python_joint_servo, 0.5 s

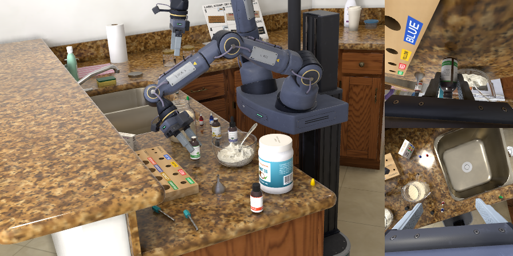R joints -61 28 -43 79 -6 78 36, 472 -72 310, 17 -4 -98, -26 -97 0, 110. L joints -13 69 -25 49 -34 91 -50, 574 304 63, -35 62 -71, -87 -50 0, 32. Torso joints 584. Base. Camera 1144 1723 732, -35 -86 -37, -92 40 -7
right.servo_j([-1.062, 0.495, -0.747, 1.377, -0.102, 1.367, 0.629])
right.gripper.move(0.110)
left.servo_j([-0.225, 1.210, -0.430, 0.864, -0.591, 1.596, -0.871])
left.gripper.move(0.032)
torso.move(0.584)
base.move(0.000, 0.000, 0.000)

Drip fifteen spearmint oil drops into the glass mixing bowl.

left.servo_j([-0.216, 1.232, -0.428, 0.868, -0.589, 1.574, -0.856])
left.gripper.move(0.000)
base.move(0.000, 0.000, -0.001)
